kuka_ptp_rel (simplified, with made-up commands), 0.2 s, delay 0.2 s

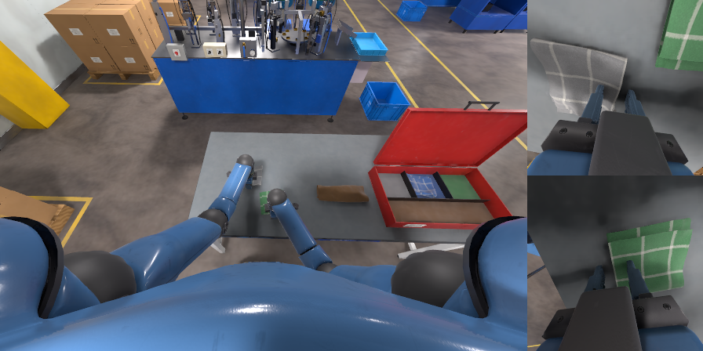R joints -28 -1 93 -2 -88 -68, 410 -51 815, 9 1 -100, 99 11 9, 42. L joints -16 26 57 -1 -78 -77, 581 79 815, 9 -1 -100, -99 6 -9, 41. Torso joints 759. Base. Head 0 58. Camera 97 0 1671, 53 0 -85, 0 -100 0

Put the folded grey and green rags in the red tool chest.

R: PTP_REL {A1 0.05, A2 0.55, A3 -0.79, A4 -0.18, A5 0.21, A6 0.41}
R: GRIP(31.8)
L: PTP_REL {A1 0.02, A2 0.90, A3 -1.51, A4 0.02, A5 0.43, A6 -0.21}
L: GRIP(31.7)
